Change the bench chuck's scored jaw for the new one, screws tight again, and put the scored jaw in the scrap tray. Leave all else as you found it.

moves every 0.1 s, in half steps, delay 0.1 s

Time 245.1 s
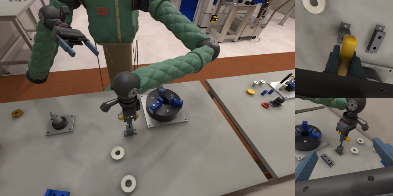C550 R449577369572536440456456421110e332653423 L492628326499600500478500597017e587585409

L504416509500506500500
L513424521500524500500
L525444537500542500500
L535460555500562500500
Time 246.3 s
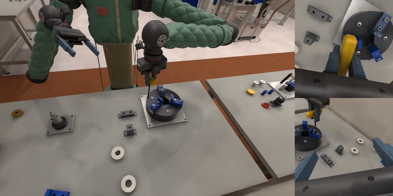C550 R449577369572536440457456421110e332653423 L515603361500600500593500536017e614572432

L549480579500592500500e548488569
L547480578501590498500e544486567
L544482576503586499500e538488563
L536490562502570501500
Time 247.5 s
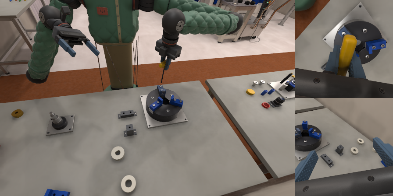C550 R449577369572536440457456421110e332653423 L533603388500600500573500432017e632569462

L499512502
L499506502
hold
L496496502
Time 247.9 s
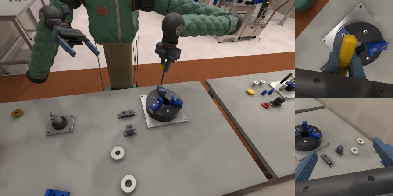C550 R449577369572536440457456421110e332653423 L533606388500600500573500432017e632570462

hold
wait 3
L495496501
hold
hold
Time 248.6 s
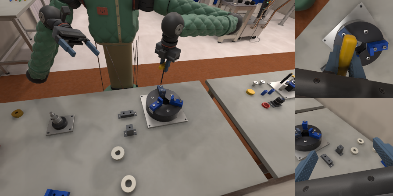C550 R449577369572536440457456421110e332653423 L532606388500600500573500432017e632570462

hold
L498504499
L498510496
L497512498
L497510501498498499500
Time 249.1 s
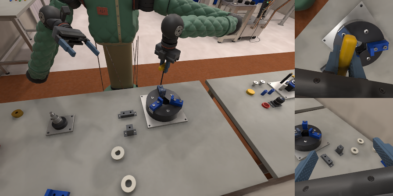C550 R449577369572536440457456421110e332653423 L532607387500600501573500432017e632571462

L496508502498482499500
L496506502500462500500
L497506501500446500500e497502494
L499506502499434502500
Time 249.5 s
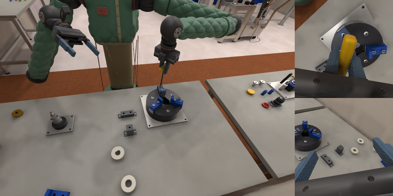C550 R449577369572536440457456421110e332653423 L532609387501600500582499443017e632572461

L499506502499430502500
L496504502500430500500
L496500502500430500500
L496500502500430500500
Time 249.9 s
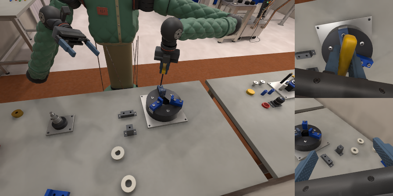C550 R449577369572536440457456421110e332653423 L532610387500600500599500489017e632572462

L496500502500432500500
L496500502500442500500e497500494
L498500503499466502500
L498500503499488502500
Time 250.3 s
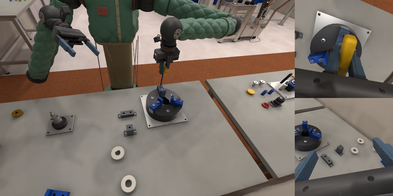C550 R449577369572536440457456421110e332653423 L532610387501600500593499537017e632572462

L496500502500498500500
hold
L497500501500492500500
L497500501500454500500
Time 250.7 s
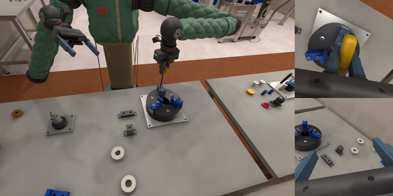C550 R449577369572536440457456421110e332653423 L532610387500600500591500542017e632572462

L497498501500414500500
L496498502498392499500
L498498503498390499500e499502497
L496498502500388500500
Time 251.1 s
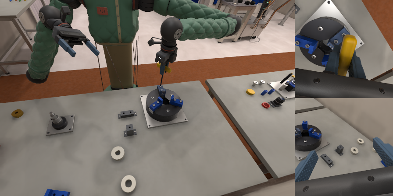C550 R449577369572536440457456421110e332653423 L532610387500600501556499583017e631573462

L496498502500388500500
L496498502500390500500
L496498502500390500500e497500494
L496498502500392500500
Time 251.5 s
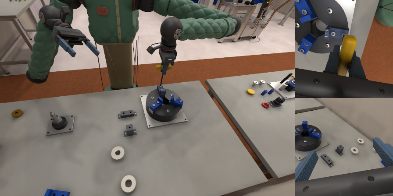C550 R449577369572536440457456421110e332653423 L532610387500600500475500597017e632573462

L496498502500390500500
L497498501500388500500
L496498500500390500500
L496498500500390500500e499504495
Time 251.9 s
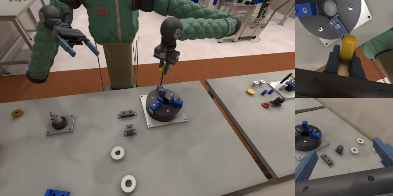C550 R449577369572536440457456421110e332653423 L532610387500600500412500547017e631573462

L497498501499392502500
L497498501499390502500
L497498501500388500500e497502494
L496498500500390500500
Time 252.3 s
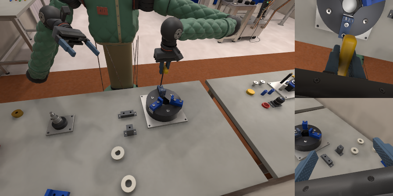C550 R449577369572536440457456421110e332653423 L532610387500600500406500466017e631573462

L496498500498392499500
L497498501497392501500
L497498501497388501500e500506500
L497498501497390501500
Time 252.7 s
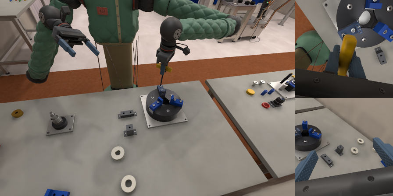C550 R449577369572536440457456421110e332653423 L532610387500600501462501408017e631573461

L497496501498396499500
L497490501
L497482501499502502500
L497482501499554502500e500490496
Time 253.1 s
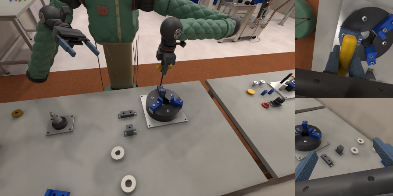C550 R449577369572536440457456421110e332653423 L532609387501600501526500403017e631574461

L497490501497590501500
L496496502498604499500
L496498502500606500500
L496496502500604500500
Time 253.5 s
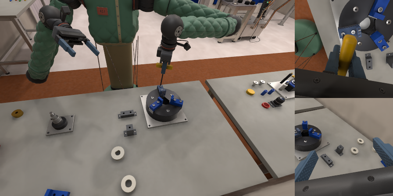C550 R449577369572536440457456421110e332653423 L532608387500600500469500405017e631573461

L497496501500606500500e499500495
L496496502500606500500
L498496503500608500500
L498496503498608499500
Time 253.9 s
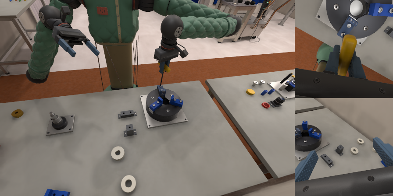C550 R449577369572536440457456421110e332653423 L532608387500600500411500455017e631572461

L498496503497606501500e498498496
L496498502500608500500
L498496503500606500500
L498496503500606500500
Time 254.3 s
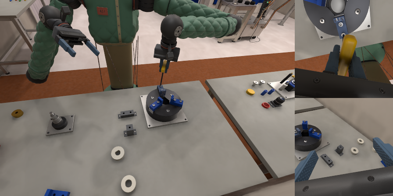C550 R449577369572536440457456421110e332653423 L532608387500600500406500534017e631572461

L499496502500606500500e497498494
L499496502500608500500
L499496502500606500500
L498498503500604500500
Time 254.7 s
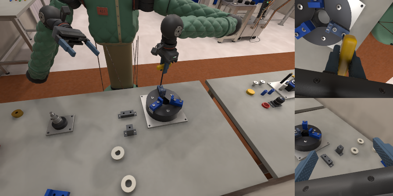C550 R449577369572536440457456421110e332653423 L532607387500600500460500592017e632572461

L499498502500608500500
L499496502500608500500e497498494
L497496501500606500500
L497496501500606500500
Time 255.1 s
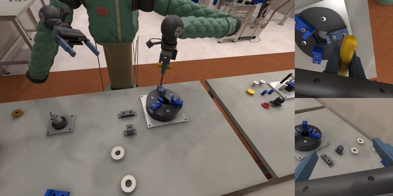C550 R449577369572536440457456421110e332653423 L532608387500600500538500593017e632572462

L499498502500608500500
L499496502500608500500e497502494
L499496502500608500500
L497496501500608500500
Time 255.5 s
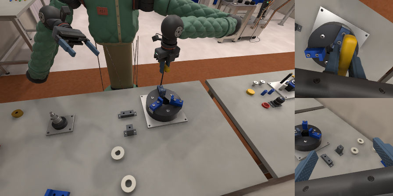C550 R449577369572536440457456421110e332653423 L532608387500600500593500538017e632572462

L497498501500598500500e499502495
L497500501498560499500
L497504501498524499500
L498508503500504500500
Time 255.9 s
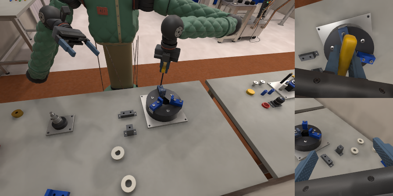C550 R449577369572536440457456421110e332653423 L532608387500600500596500472017e632572461

L498506503
L498508503
hold
hold
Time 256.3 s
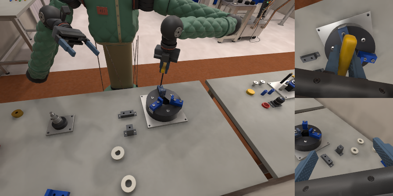C550 R449577369572536440457456421110e332653423 L532608387500600499595499470017e632572462

L498500503
L498494503
hold
L497500505
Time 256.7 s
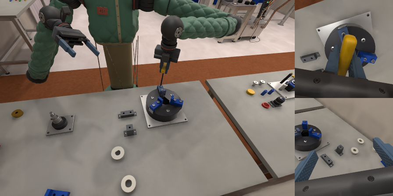C550 R449577369572536440457456421110e332653423 L532608387500600500595500470017e632572462

L495504504
L496506502
hold
hold
